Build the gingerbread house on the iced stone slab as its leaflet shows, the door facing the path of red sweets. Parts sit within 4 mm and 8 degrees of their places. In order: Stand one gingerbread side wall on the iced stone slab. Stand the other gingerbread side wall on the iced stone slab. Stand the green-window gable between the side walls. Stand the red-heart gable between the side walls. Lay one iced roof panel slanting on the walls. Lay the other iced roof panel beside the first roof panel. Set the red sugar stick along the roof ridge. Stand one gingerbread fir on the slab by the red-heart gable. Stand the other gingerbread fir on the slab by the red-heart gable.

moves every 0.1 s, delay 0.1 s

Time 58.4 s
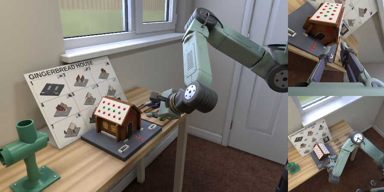C522 R510581420451555568517430569026e555508459

R525505535495488487500e522507564
R524506542495489487500e529514571
R524505545495489487500e540513571
R523506546495489487500e547518570
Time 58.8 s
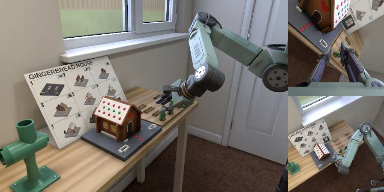C522 R520583434451567556494434575026e563511480

R524506547495489487500e555525569
R523506546495489488500e562522559
R523506546495488488500e571517549
R524505546495488487500e575517540
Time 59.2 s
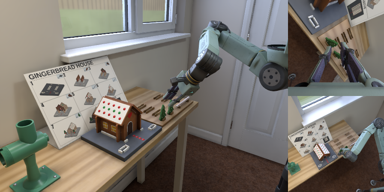C522 R532586457457581539465445576026e596522514

R524505545495489487500
R524505546495489488500
R523505546495489488500
R524506547495488487500e563511506
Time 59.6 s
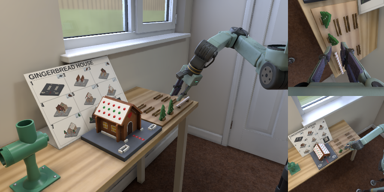C522 R543588476467591525444460572026e628530523

R524507545495488487500e553508501
R522509542495488487500
R520513537496488488500
R514516526497490490500
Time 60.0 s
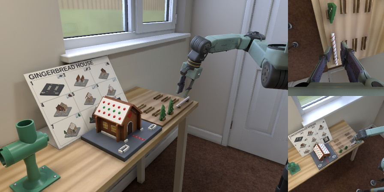C522 R553592495481597513425477563026e647535523

R508517515498494493500
R503511506499497496500
hold
hold
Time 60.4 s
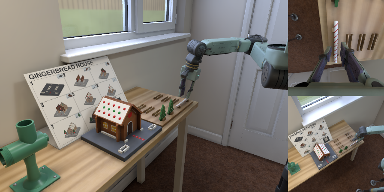C522 R555597499487599509420484559026e648538523

hold
hold
R499508501
R498517501
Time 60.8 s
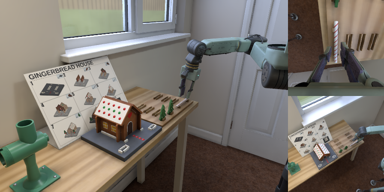C522 R555598499487599510420484559026e648538523

R497520501
R497517501
R499509501
R500503501
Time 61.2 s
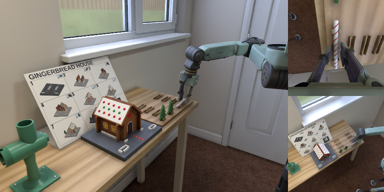C522 R554605499488599509420484559026e646541524

hold
R500500500
R500500500500500500484
hold
hold
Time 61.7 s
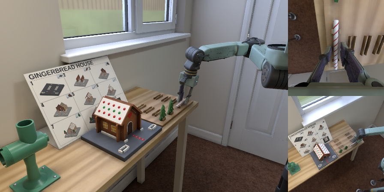C522 R554605499487599510420484559021e646541524

hold
hold
hold
R500498500
R500487500500499500500
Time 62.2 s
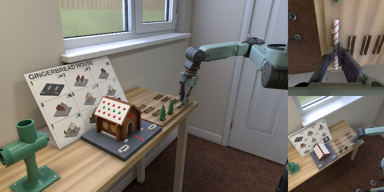C522 R554605499487599510420484559012e646541524

R500474500500497500500
R500464500500492499500
R500461499501486498500
R497462497501483498500
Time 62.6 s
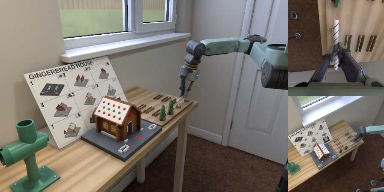C522 R554593499487599509416485551012e647535523

R493466494500482498500
R487471489500481498500
R481478484500482498500
R474483478500482498500
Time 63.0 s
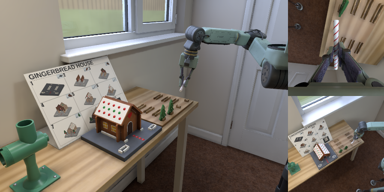C522 R550579496488599506404487526012e640530523

R469488474501482498500
R465492470501482498500
R461494466500482498500
R461496466500483498500
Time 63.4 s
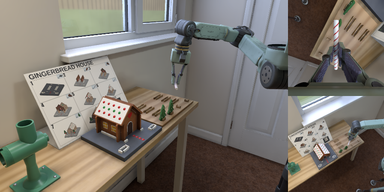C522 R535574484490599504400490499012e618526522

R461496466501482498500
R461496466501482499500
R461496467500482499500
R461496467500482499500
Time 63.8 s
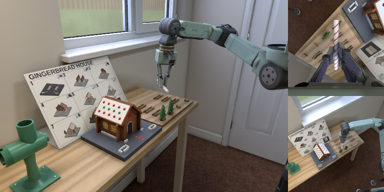C522 R520572471493600502403493476012e601525517

R461496467500483499500
R461496467500483499500
R461495466500482499500
R460495466501482499500
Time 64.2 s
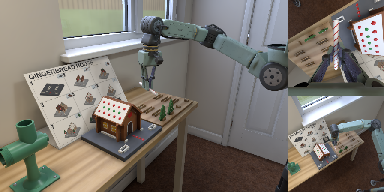C522 R501570455496600500415496448012e575525502

R460496467501482499500
R461496467500482499500
R463497468500483499500
R469497474500486500500
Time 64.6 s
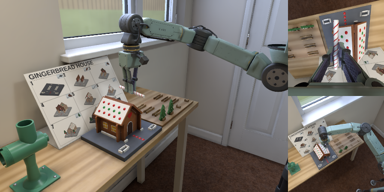C522 R483568440499600500432499427012e558526483

R478498483501490501500
R488499492501495501500
R495500497
hold
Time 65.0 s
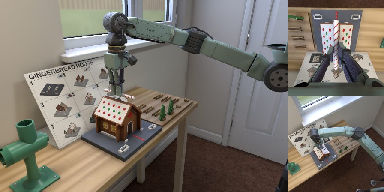C522 R475567434500600500442500419012e553526475

hold
hold
R499506501
R498513501
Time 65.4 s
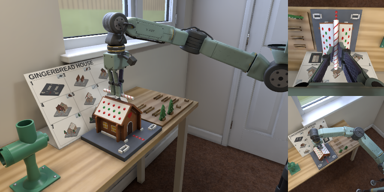C522 R475567434499600500442500419012e553526475

R498515501
R499511500
hold
R501501500499500500500
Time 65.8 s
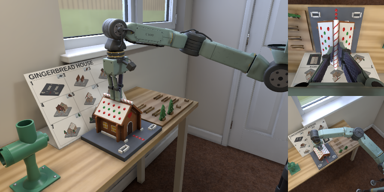C522 R474573434499600500441500419012e553529476

hold
R500500500
R499500500500500500514
hold
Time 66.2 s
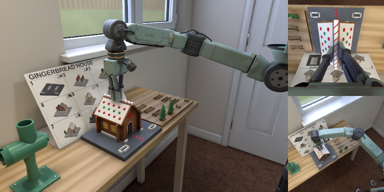C522 R475573434499600500442499419012e553529476

R500500500
hold
hold
hold
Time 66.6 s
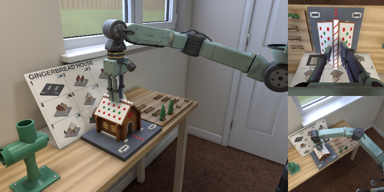C522 R474573434499600500442499419026e553529476

R500487500499502500500
R501473500497505499500
R503468501495510499500
R505473502492514499500
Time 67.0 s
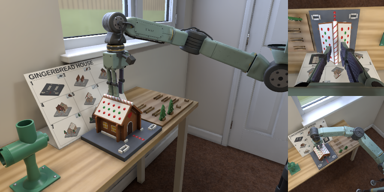C522 R475564434500600495435496424026e554525475

R508481505491516498500
R512488507490517498500
R517499509490517498500
R520507511490517498500
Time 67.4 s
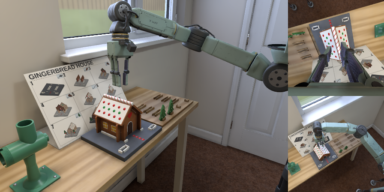C522 R479558436499599483420489441026e557525481

R522512513490517498500
R523514513490516498500
R524515513490516498500
R523514514490516498500
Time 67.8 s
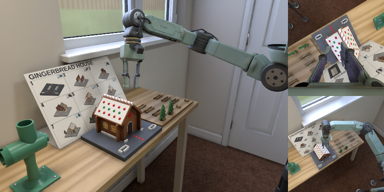C522 R490564442494595468407484468026e571532501

R523514514490517498500
R524514514490517498500
R523514513490516498500
R523515513490516497500
